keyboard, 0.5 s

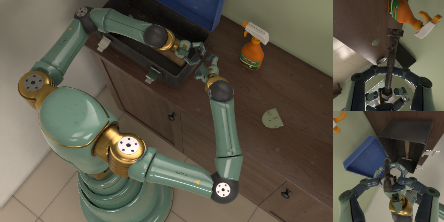R 42 1065 562, -23 53 82, -69 50 -52, 24, tips 0 -18 84, 0 17 84. L 43 1090 591, 81 58 -12, 53 -62 57, 3, tips 0 9 84, 0 -5 84. Camera 1337, -6 93 36, 100 6 0

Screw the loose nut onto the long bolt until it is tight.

R> d1 r1 k2 e5 j7 x15 thumb 0 3 0 index 0 -6 0 L> x3
